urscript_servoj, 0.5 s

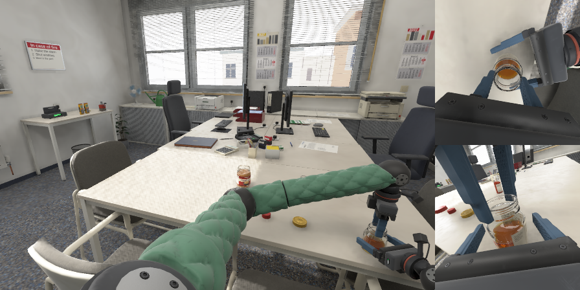R joints 52 -4 -60 66 -91 26 -47, 870 425 44, 26 95 -17, 96 -26 0, 100. L joints 62 48 -51 87 69 -105 157, 868 423 95, 0 0 -100, -79 -62 0, 53. Torso joints 528. Camera 103 90 611, 40 86 -32, 91 -42 -1
servoj([0.9153, -0.0672, -1.0511, 1.1511, -1.5848, 0.4544, -0.8268]) # right
rq_move(23) # right
servoj([1.0779, 0.8409, -0.8937, 1.5123, 1.2095, -1.8248, 2.7484]) # left
rq_move(133) # left
set_torso([0.528])

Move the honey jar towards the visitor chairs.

servoj([0.9165, -0.0664, -1.0516, 1.1518, -1.5844, 0.4560, -0.8242]) # right
rq_move(112) # right
servoj([1.0721, 0.8415, -0.8939, 1.5141, 1.2090, -1.8199, 2.7493]) # left
rq_move(69) # left
